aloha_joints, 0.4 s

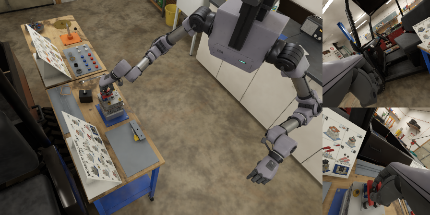R joints -6 39 99 6 -72 62, 429 -552 217, -1 0 -100, 62 -79 -1, 5, tips 15 32 124, 22 60 126, 5 44 74, -11 40 66, -27 38 59. L joints -25 42 124 23 -36 24, 436 359 280, 32 -14 -94, -94 9 -34, 0, tips 21 -44 80, 20 -47 125, 5 -44 74, -11 -40 66, -27 -37 60. Torso joints 676. Base. Camera 1036 167 1256, -55 -30 -78, -57 81 9
[-0.430, 0.730, 2.160, 0.399, -0.627, 0.425, 0.00, 0.021, -0.044, 0.080, 0.020, -0.047, 0.125, 0.005, -0.044, 0.074, -0.011, -0.040, 0.066, -0.027, -0.037, 0.060, -0.113, 0.675, 1.728, 0.110, -1.255, 1.090, 0.05, 0.015, 0.032, 0.124, 0.022, 0.060, 0.126, 0.005, 0.044, 0.074, -0.011, 0.040, 0.066, -0.027, 0.038, 0.059, 0.676, 0.000, 0.000, 0.000]

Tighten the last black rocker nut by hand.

[-0.429, 0.729, 2.161, 0.400, -0.628, 0.424, 0.00, 0.021, -0.045, 0.081, 0.021, -0.047, 0.125, 0.005, -0.044, 0.074, -0.011, -0.040, 0.066, -0.027, -0.037, 0.060, -0.112, 0.676, 1.727, 0.110, -1.255, 1.091, 0.00, 0.017, 0.054, 0.116, 0.020, 0.039, 0.116, 0.005, 0.044, 0.070, -0.011, 0.040, 0.063, -0.027, 0.038, 0.056, 0.676, 0.000, 0.000, 0.000]
